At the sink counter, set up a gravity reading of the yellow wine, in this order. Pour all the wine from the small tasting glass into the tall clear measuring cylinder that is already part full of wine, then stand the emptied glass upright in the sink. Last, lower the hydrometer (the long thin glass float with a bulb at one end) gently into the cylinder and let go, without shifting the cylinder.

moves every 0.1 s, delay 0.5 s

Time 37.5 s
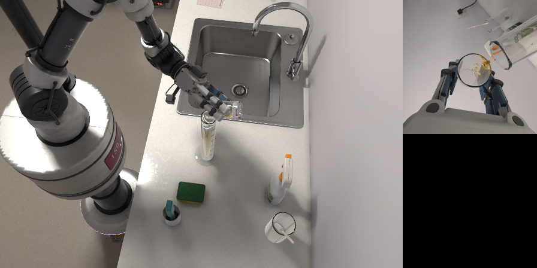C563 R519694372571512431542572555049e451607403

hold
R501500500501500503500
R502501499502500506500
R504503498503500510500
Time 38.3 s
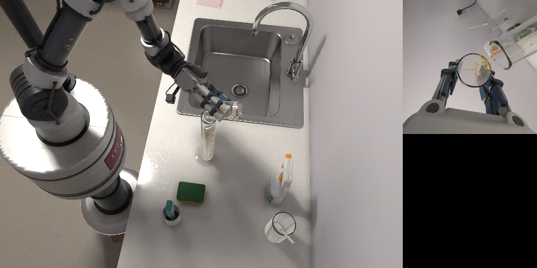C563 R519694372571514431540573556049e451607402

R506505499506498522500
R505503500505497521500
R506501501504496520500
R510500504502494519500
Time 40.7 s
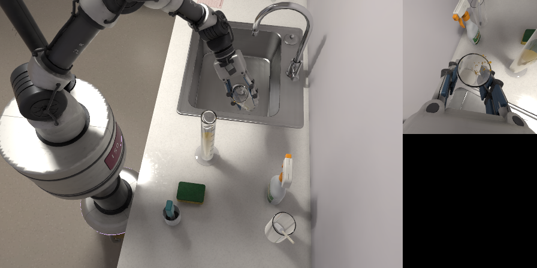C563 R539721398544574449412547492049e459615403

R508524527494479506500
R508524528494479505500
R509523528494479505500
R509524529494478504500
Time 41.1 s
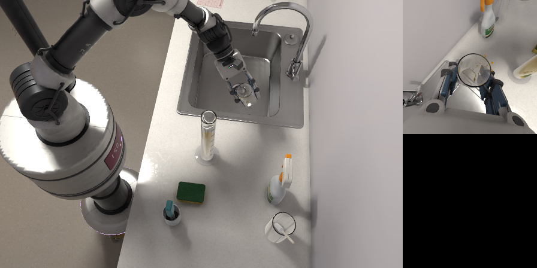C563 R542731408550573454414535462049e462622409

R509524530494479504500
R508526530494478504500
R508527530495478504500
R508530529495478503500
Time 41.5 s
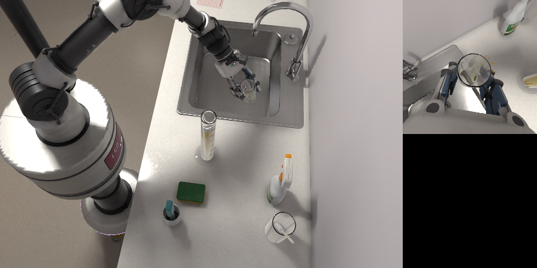C563 R546741419557573463428523435049e465630414

R508532529495478503500
R507538530496478503500
R507544529496479502500
R506554523497483502500
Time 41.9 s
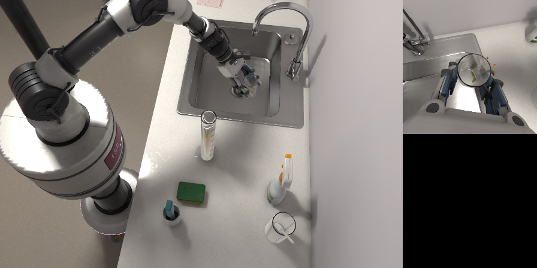C563 R549751431562574474450511414049e467639418

R505560515498488501500
R503557507500494500500
R501548501
R501534499
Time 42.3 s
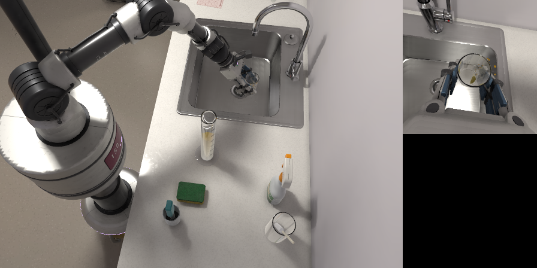C563 R553766444564576489479503402049e469651421

R500522499
R500510500
R500503500
R500500500
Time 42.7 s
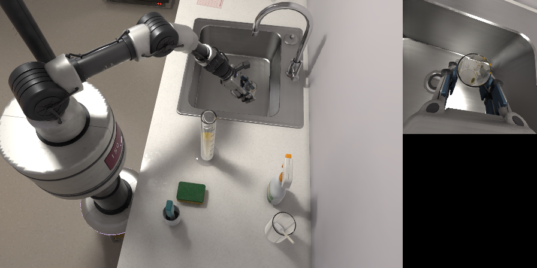C563 R554790449564576496494500400049e471674423

hold
hold
R500504500
R500510500
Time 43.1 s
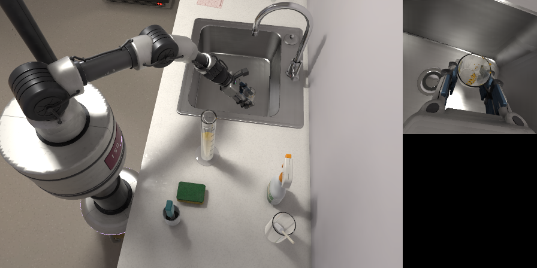C563 R554798449565576496494500400049e470686422

R500517501
R500520501
R499518501
R500514500
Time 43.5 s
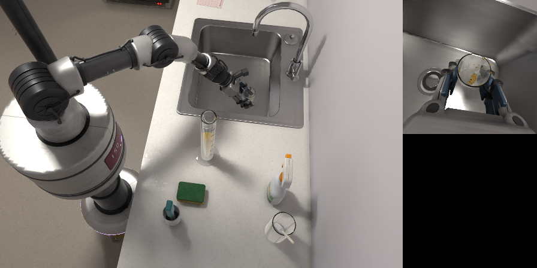C563 R554798449565576496493500400049e470686422

R500510500
R500508500
R500505501
hold
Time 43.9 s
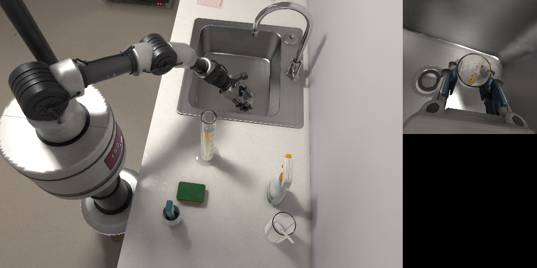C563 R554805449564576496493500400049e469694421

hold
R499503500500500501534
hold
R500502499
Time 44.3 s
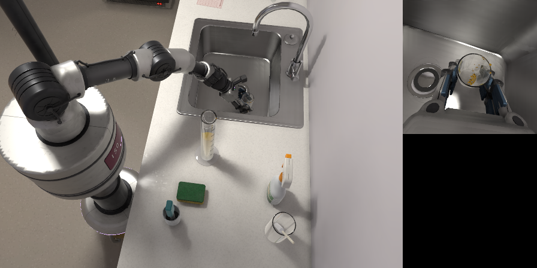C563 R554809449565576496493500400049e467700420

hold
hold
hold
hold
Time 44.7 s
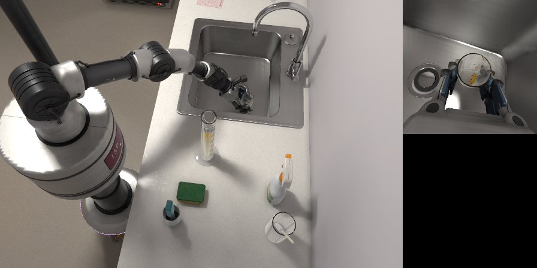C563 R554810449564577496493500400053e467701420

hold
hold
hold
R500499500
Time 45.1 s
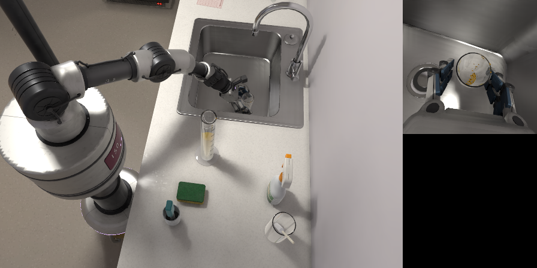C563 R554810449564577496493500400084e467701420

R500493500e500493500
R500486500e500486500
R500478500e501477501
R499475500e502472502
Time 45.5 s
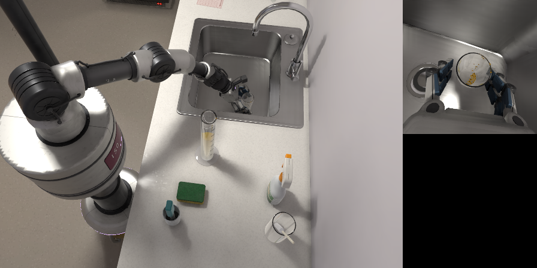C563 R554810449564577496493500400084e467701420

R500476500e501474501
R500477500e501476500
R499480499e500479500
R500479500e500479500
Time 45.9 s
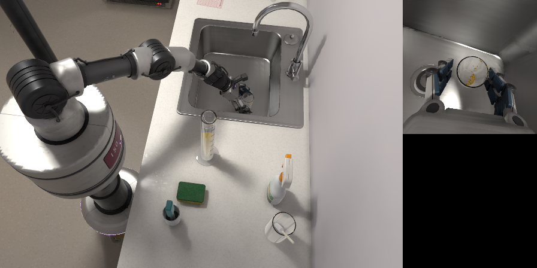C563 R554806449564577496493500400084e467698420

R500480500e499481500
R500480500e499480500
R500480500e500480500
R500481500e500480500
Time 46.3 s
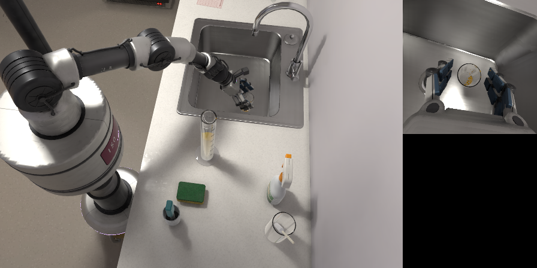C563 R554796449564577496493500400084e468687420

R500482500e500482500
R500485500e498486499
R500491500e497494498
hold
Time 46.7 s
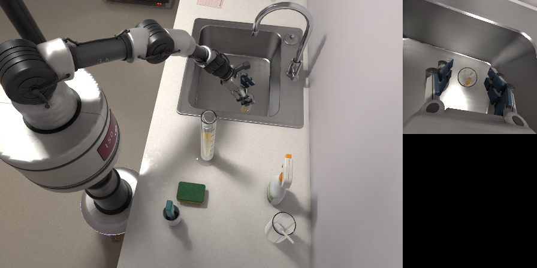C563 R554787449564577496493500400084e468679420

hold
hold
hold
hold
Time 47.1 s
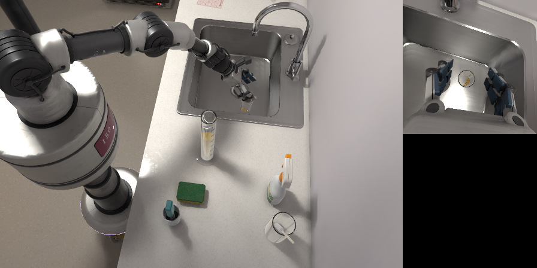C563 R554780449564577496493500400084e468671420

R502494498500501500500
R504488494500504500500
R506478489499507500500
R506470483499510500500
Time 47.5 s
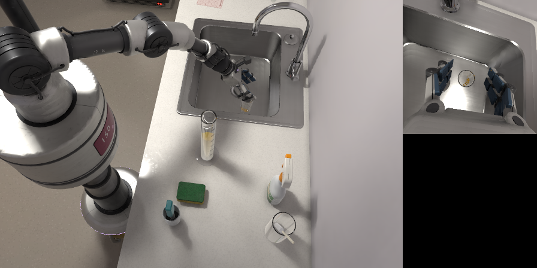C563 R554780449564577496493500400084e467671420

R508462475499512500500
R508460467499514501500
R508460461499515501500
R506462459499515501500
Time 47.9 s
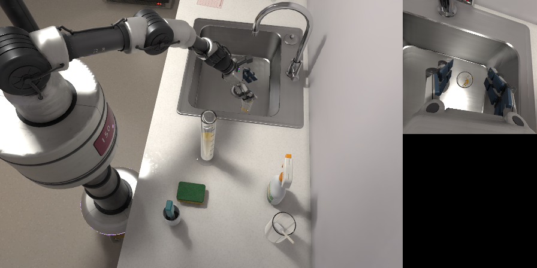C563 R555777447564577494490500401084e468669420

R504464455499515501500
R504466454499515500500
R503468451498515500500
R502469451499514500500
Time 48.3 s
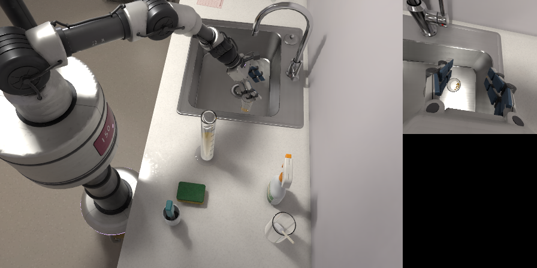C563 R559761437562577482473499404084e472653420

R501470452499514500500
R500469451499514500500
R499470452499513500500
R499470452500513499500
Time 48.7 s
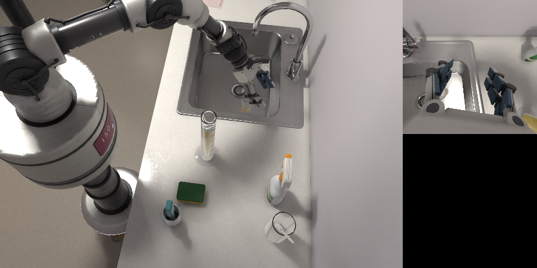C563 R560747419556577469454498411084e476638414

R498470452500513499500
R498470452499513499500
R498471452499513499500
R498472451500513499500
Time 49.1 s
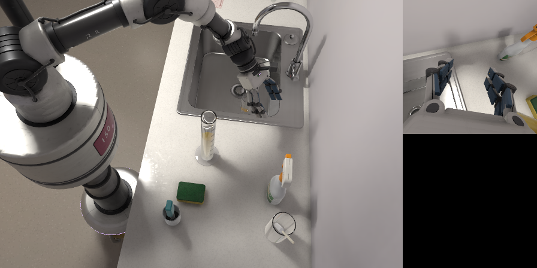C563 R561734399549576458437498422084e479626406

R497472451500512498500
R497473450500512498472
R497474450500512498500
R497475450499512498500
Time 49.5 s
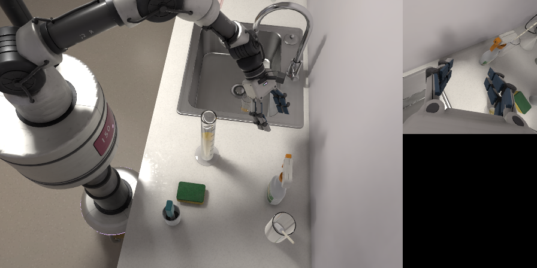C563 R560722379542575450424499435084e479615397

R496476450499511497500
R496476450500511497500
R496477449500511497500
R496478449500511497500
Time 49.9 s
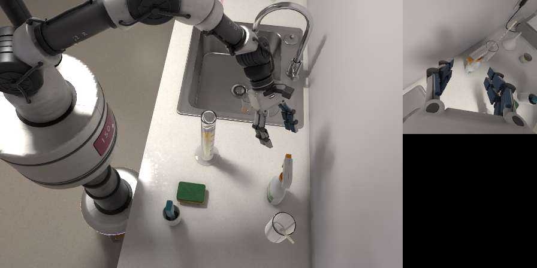C563 R559710358535575444414502449080e479607386

R496481448500511496500
R497483447500511496500
R497489447500509497500
R499496448499508497500
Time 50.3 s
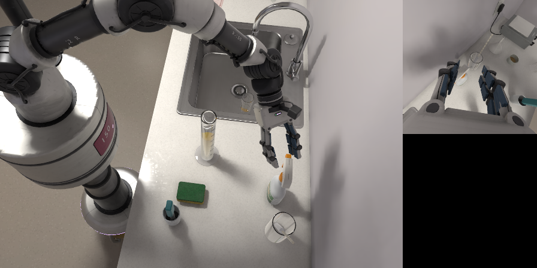C563 R558700337528574438407505464056e477601376

R502509457499505498500
R505519469
R506520480
R505514487
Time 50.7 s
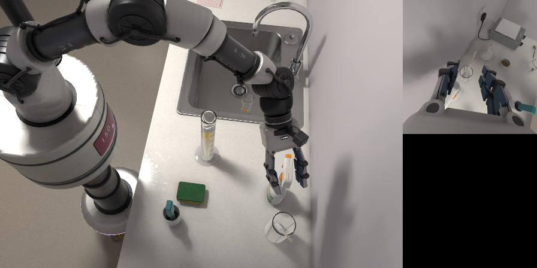C563 R556692316522573435403510479056e476599365

R503507494500500499500
hold
hold
hold
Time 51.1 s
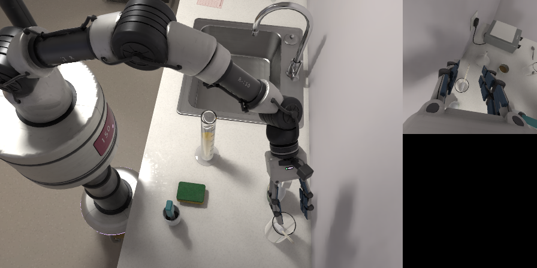C563 R557697299519572433402512485056e478605356

hold
R500505496500500500472
R501510491
R503518484
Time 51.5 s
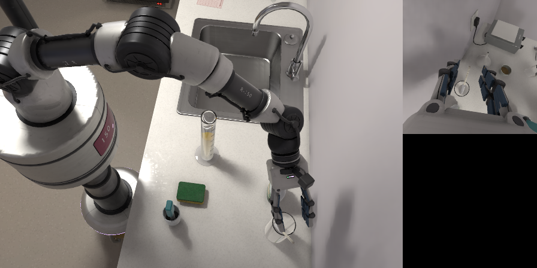C563 R559699296520572433402513485056e479609354

R505523479
R505525478
R505521480
R504516485
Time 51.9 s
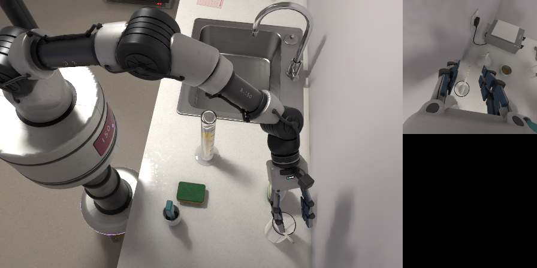C563 R559701296520572433402513485054e479609354

R504512489
R502506494
hold
hold
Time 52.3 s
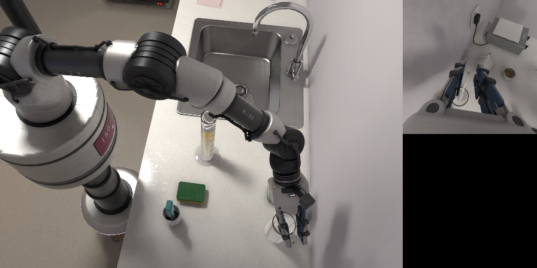C563 R560710287519572433402512485028e481619349

R500499500500500500472
hold
hold
hold
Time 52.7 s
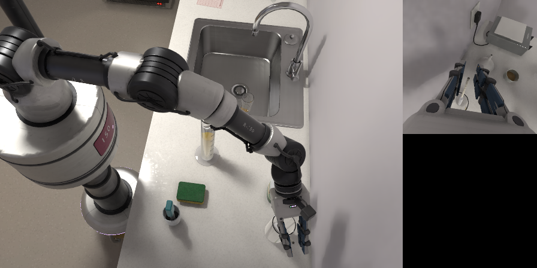C563 R562714283520572433402513485028e482626346

hold
hold
hold
hold
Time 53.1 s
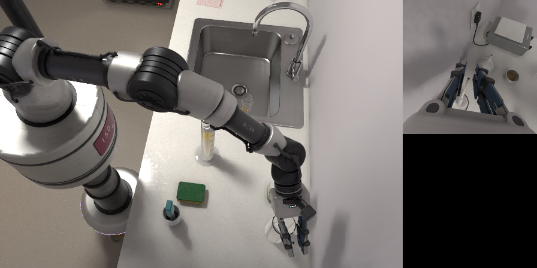C563 R562714283520572433402513485020e482626346

hold
hold
R501498503498500501500
R501494507496500501500
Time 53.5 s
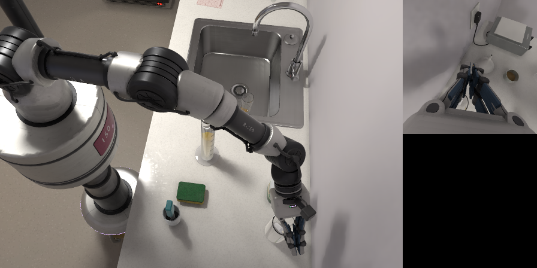C563 R562714283520572433402513485006e482626346

R502489513493500501500
R503484517490500501500
R504481521488500502500
R503480523488500502500
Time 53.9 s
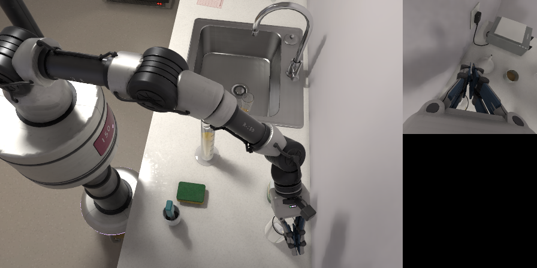C563 R562714283519572433402513485005e482626346

R504477525486500502500
R504474527485500502500
R504473524487500502500
R503473518490500502500
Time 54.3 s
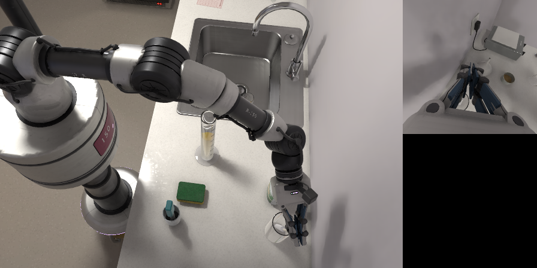C563 R563709289519564425402509483005e483625351

R501477509494501501500
R500484503
R500493501
R500498501
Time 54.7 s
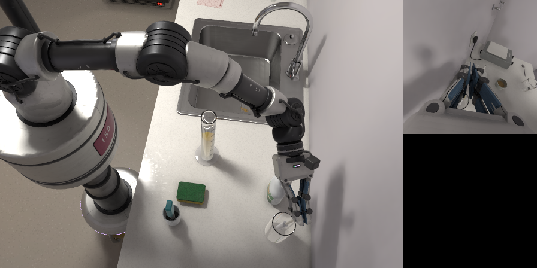C563 R564699299517549414402503482005e485624361

hold
hold
hold
R500493499
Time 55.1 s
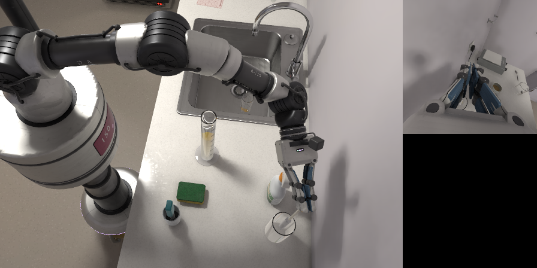C563 R565690303516542411402500482005e485621365

R500485500
R500473500
R499464501
R495454505500501500500
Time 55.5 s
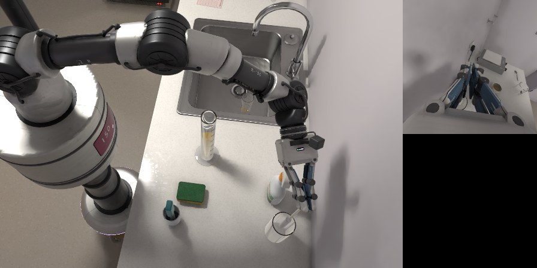C563 R565690303516542411402500482005e485621366

R489451511500502500500
R480453519499503501500
R473457525499504501500
R470462531499505501500
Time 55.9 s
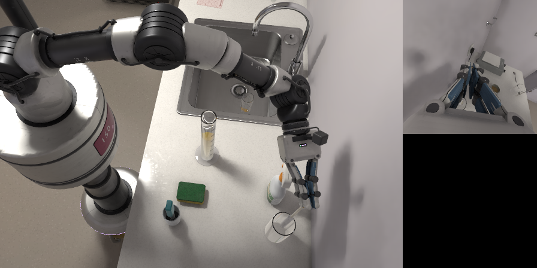C563 R565682303516542411402500482005e483617366

R469465535499506501500
R469469538500506500500
R469472541500505500500
R468474542500504500500
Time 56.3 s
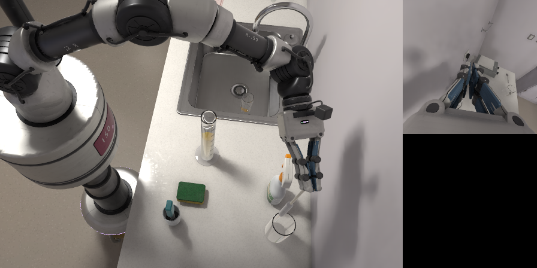C563 R559663309514542410401500485005e478602368

R469475543500504500500
R469477543500504499500
R468480544500504499500
R468483544500504499500
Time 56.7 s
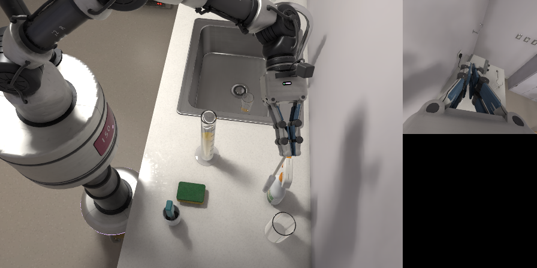C563 R546649323508541409400500491005e469588375

R467485545
R467488545500503500500
R467491545500503500500
R471496541500503501500
